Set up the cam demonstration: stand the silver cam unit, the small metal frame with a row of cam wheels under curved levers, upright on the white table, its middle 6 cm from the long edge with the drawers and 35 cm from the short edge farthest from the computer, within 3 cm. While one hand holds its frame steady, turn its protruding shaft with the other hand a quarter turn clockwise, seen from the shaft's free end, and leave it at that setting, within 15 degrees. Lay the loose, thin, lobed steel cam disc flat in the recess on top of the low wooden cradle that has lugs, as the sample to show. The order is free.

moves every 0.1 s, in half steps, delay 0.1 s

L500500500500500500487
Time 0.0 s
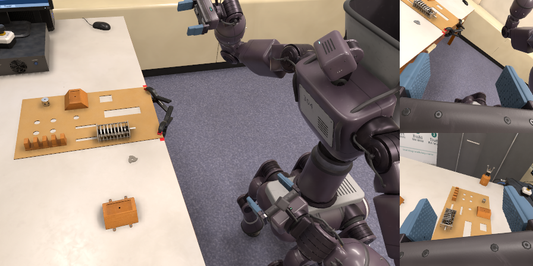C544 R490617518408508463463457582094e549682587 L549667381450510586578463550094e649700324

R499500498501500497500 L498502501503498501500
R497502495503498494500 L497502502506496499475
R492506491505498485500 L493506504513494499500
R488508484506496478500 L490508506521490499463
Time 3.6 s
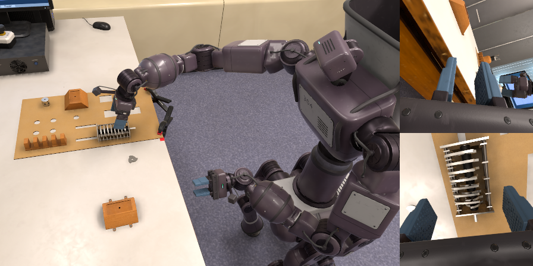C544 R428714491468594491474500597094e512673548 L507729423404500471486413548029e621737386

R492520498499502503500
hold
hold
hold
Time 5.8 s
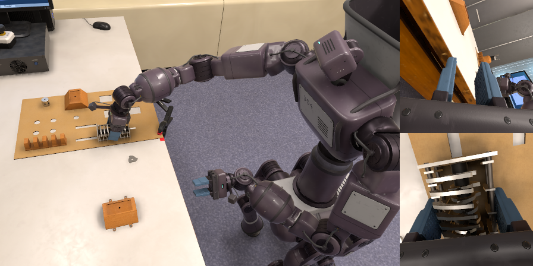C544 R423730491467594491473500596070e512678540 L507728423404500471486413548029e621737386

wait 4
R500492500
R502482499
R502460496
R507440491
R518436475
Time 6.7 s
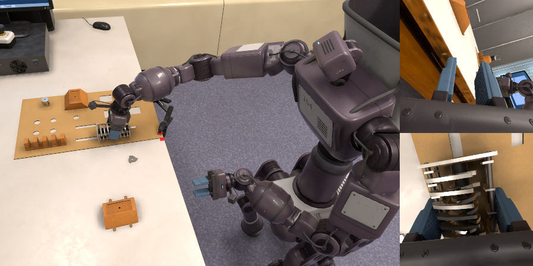C544 R423725490467594491473500596070e511676542 L506728423404500471486413548029e621737386

R530450461
R545470439e501506495
R558486424
R565498413
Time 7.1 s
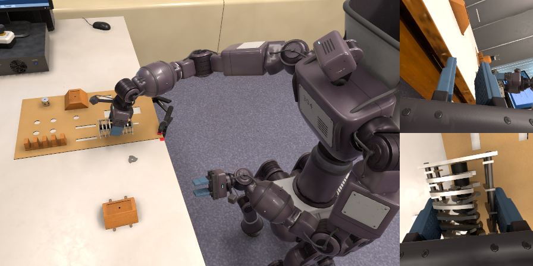C544 R430716480467594491473500596070e511676541 L507728423404500471486413548029e621737386

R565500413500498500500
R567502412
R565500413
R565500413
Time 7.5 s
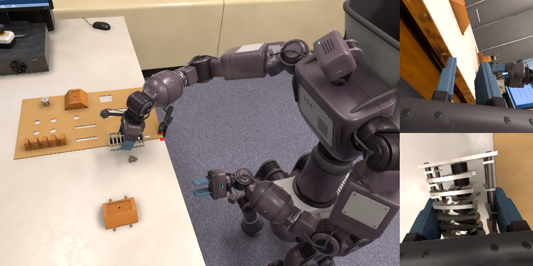C544 R444717462467594491472500596070e511679535 L507728423404500471486413548029e621737386

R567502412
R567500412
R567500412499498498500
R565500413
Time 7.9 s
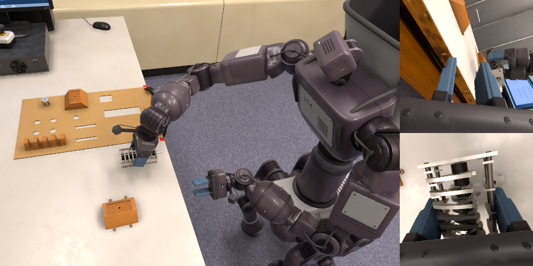C544 R457718444467594491472500596070e510682524 L507729423404500471486413548029e621737386

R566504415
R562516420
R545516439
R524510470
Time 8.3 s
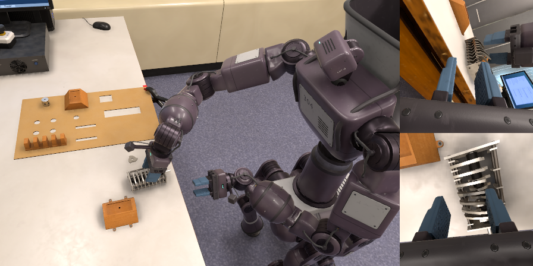C544 R470719427467594490471500596052e511685512 L507729423404500471486413548029e621737386

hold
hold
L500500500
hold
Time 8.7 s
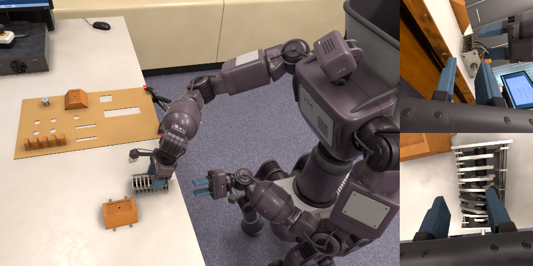C544 R471720425467594490471500596052e511686512 L507729423404500471486413548029e621737386

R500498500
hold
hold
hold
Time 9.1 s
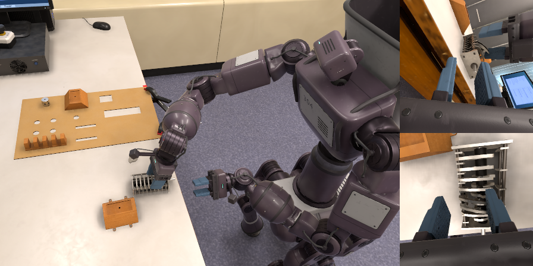C544 R471720425467594490471500596052e511686512 L507729423404500471486413548029e621737386

R500500500500500500540
R500500500500500500540
R500500500500500500540
R500500500500500500540
R500500500500500500529
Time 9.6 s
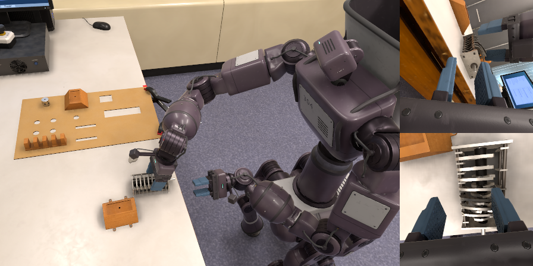C544 R471720425467594490471500596080e511686512 L507729423404500471486413548029e621737386

hold
hold
hold
R499498503500502500500
